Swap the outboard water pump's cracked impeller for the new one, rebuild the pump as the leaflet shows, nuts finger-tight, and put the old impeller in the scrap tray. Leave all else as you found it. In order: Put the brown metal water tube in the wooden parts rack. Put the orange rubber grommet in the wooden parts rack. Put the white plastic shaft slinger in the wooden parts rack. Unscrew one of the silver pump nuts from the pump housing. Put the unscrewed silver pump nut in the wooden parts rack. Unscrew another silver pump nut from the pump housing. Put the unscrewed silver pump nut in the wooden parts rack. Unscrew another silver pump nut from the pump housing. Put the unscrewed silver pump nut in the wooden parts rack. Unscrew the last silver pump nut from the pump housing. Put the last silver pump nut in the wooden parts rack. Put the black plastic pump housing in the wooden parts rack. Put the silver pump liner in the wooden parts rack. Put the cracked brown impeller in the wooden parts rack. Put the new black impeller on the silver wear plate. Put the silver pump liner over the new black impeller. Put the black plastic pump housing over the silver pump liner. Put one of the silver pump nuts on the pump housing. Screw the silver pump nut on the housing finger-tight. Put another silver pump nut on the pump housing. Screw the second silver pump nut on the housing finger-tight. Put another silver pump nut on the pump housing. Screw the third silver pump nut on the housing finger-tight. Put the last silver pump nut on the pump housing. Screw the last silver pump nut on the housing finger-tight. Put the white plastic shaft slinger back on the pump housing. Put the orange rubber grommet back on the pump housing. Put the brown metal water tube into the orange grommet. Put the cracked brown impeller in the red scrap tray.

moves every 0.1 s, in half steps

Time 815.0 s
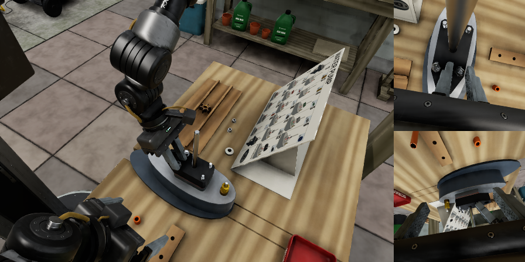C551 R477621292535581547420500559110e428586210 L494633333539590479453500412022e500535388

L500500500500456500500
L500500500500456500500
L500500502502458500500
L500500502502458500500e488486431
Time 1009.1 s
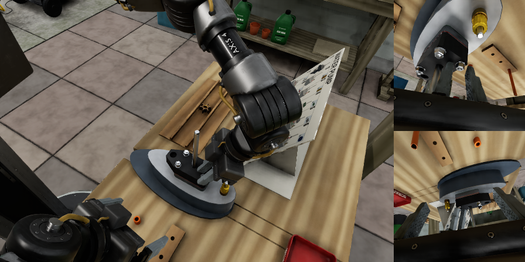C551 R477621292535581547420500559110e427586210 L507633324453588499501500400022e497544363

L500498500
hold
hold
hold
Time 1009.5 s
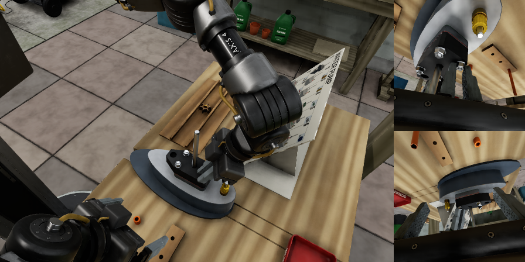C551 R477621292535581547420500559110e427586210 L507633324453588499501500400012e497544363

hold
L500500502500510500500
L500500502500526500500e488484462
L500500502502538500500
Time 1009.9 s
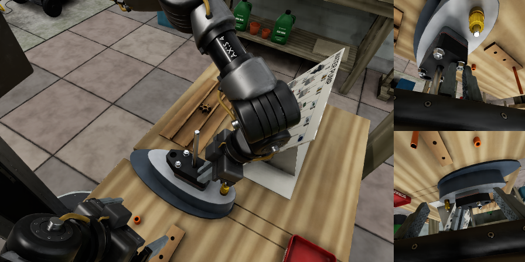C551 R477621292535581547420500559110e427586210 L507633324453588504490499401012e496543360

L500500502502542500500
L502500502500542500500
L502500502500542500500
L502500502500542498500
